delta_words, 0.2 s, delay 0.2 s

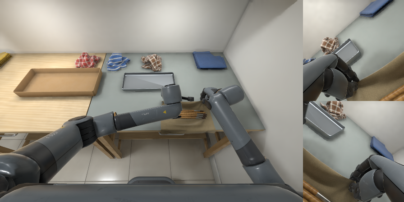R 296 594 418, 0 100 0, 0 0 100, 0, tips 18 47 120, 25 59 124, 6 54 123, -14 43 57. L 96 591 425, 0 100 0, 0 0 -100, 0, tips 18 -48 120, 25 -59 125, 6 -54 123, -14 -43 56. Base. Head 0 54. Camera 628, 0 81 58, 100 0 0

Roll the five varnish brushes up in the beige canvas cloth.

R right 1 up 6 away 6 tipaway 0t503525486i499482492m500487493r500500500 L up 5 away 4t504474485i498522491m500513493r500500500 B500500500
